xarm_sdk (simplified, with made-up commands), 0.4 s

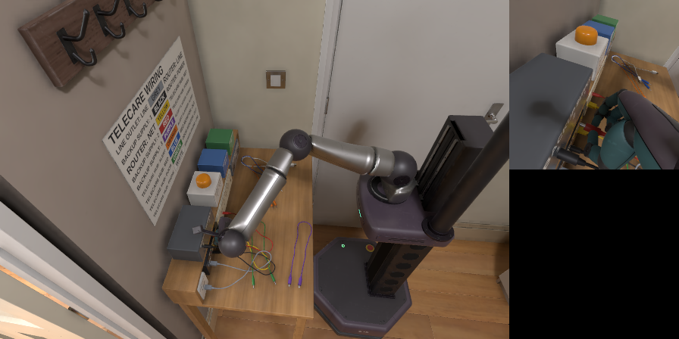R 653 201 948, 42 -1 -91, -2 -100 0, 1, tips 18 35 106, 19 56 108, 7 45 63, -10 43 55, -22 42 50. Base. Camera 394 685 1845, 14 -67 -73, -99 -13 -6
arm.set_servo_cartesian([653.0, 200.9, 947.5, 179.9, -25.1, -0.9])
arm.set_gripper_position(7)
arm.move_thumb(17.7, 34.8, 106.4)
arm.move_index(19.3, 55.7, 108.4)
arm.move_middle(6.6, 45.3, 62.8)
arm.move_ring(-9.8, 43.4, 55.3)
arm.move_little(-22.2, 41.5, 50.4)
base.move(0.0, 0.0, 0.0)

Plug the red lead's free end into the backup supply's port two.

arm.set_servo_cartesian([661.4, 200.9, 949.4, 180.0, -24.0, -1.0])
arm.set_gripper_position(0)
arm.move_thumb(18.5, 40.0, 104.2)
arm.move_index(20.1, 49.6, 105.1)
arm.move_middle(6.6, 45.0, 63.2)
arm.move_ring(-9.9, 43.1, 55.5)
arm.move_little(-21.8, 41.5, 50.8)
base.move(0.0, 0.1, 0.0)
